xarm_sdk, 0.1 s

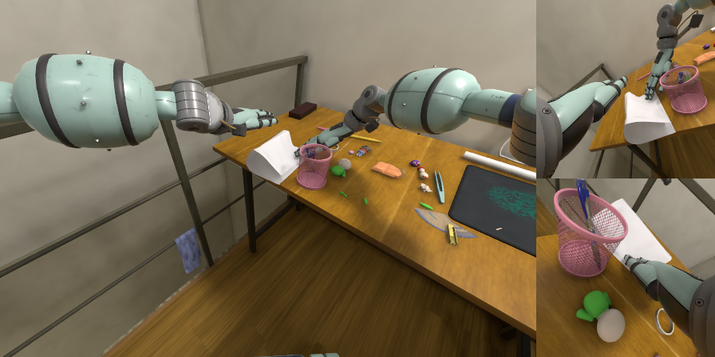R 679 -217 741, -4 -10 -99, 43 90 -11, 29, tips 55 104 74, 27 143 97, 4 153 102, -17 145 97. L 607 13 847, 25 -18 -95, -84 45 -31, 30, tips 56 -104 75, 27 -143 97, 4 -153 102, -18 -145 97. Camera 130 -3 1124, 78 -3 -62, -4 -100 0
right.set_servo_cartesian([678.5, -216.7, 741.2, -173.8, 0.5, 154.6])
right.set_gripper_position(260)
right.move_thumb(55.2, 104.0, 74.0)
right.move_index(26.7, 143.4, 96.8)
right.move_middle(4.2, 153.3, 102.0)
right.move_ring(-17.4, 144.9, 97.5)
left.set_servo_cartesian([607.3, 12.7, 847.3, -162.0, -2.1, -118.6])
left.set_gripper_position(265)
left.move_thumb(55.6, -103.6, 74.8)
left.move_index(26.5, -143.5, 96.7)
left.move_middle(4.3, -153.4, 101.9)
left.move_ring(-18.1, -145.1, 97.4)

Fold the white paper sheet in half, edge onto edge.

right.set_servo_cartesian([676.4, -220.5, 731.4, -170.9, -0.1, 154.6])
right.set_gripper_position(126)
right.move_thumb(56.1, 103.6, 74.0)
right.move_index(26.9, 143.0, 97.1)
right.move_middle(4.2, 138.0, 116.1)
right.move_ring(-17.3, 143.9, 98.4)
left.set_servo_cartesian([616.6, 5.7, 841.1, -171.0, -1.0, -119.9])
left.set_gripper_position(269)
left.move_thumb(55.6, -102.9, 75.5)
left.move_index(26.8, -143.3, 97.5)
left.move_middle(4.4, -153.5, 101.8)
